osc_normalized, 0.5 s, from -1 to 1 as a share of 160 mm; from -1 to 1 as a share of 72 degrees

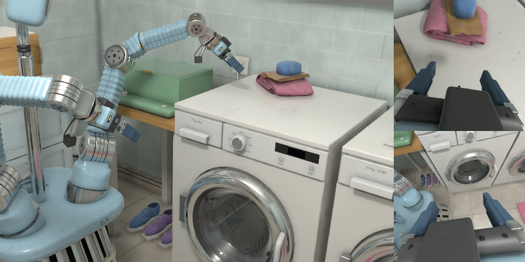R 470 -60 77, 0 77 -64, 100 0 0, 94. L 364 655 110, 45 56 -70, 78 -63 0, 94. Camera 1328 -876 545, -56 75 -37, 80 61 3

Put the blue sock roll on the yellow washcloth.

[0.000, 0.000, 0.000, 0.000, 0.000, 0.000, -1.00, -0.007, -0.003, 0.009, 0.000, 0.000, 0.000, -0.99]
